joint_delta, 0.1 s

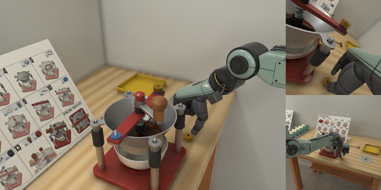R joints 11 10 76 2 -49 -3, 637 -88 46, 0 0 -100, 99 -16 0, 12, tips 20 35 149, 21 78 150, 8 54 76, -13 52 67. Torso joints 840. Base. Camera 387 444 482, 53 -68 -50, -80 -61 -2

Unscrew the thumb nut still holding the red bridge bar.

R481495574449429585510t500491500i499508500m500499507r500498505
